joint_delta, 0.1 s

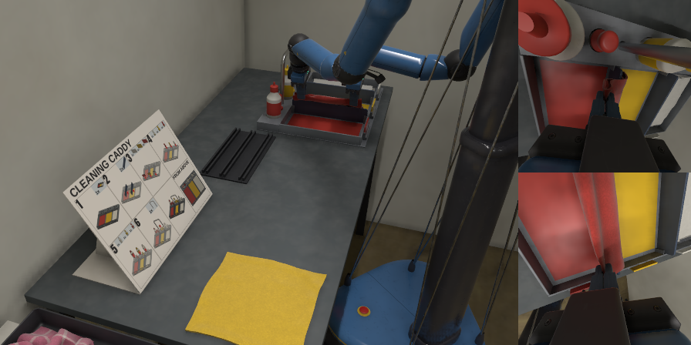R joints -35 9 88 -17 -95 -6, 457 -27 928, 19 -22 -96, 62 -73 29, 5. L joints -7 22 68 12 -78 47, 606 101 926, 18 -23 -96, 62 -73 29, 7. Torso joints 831. Base. Camera -764 1094 1708, 71 -42 -56, -51 -86 0

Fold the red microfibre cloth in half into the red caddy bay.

R480499485498510524495 L513481511505509486498 B500500500
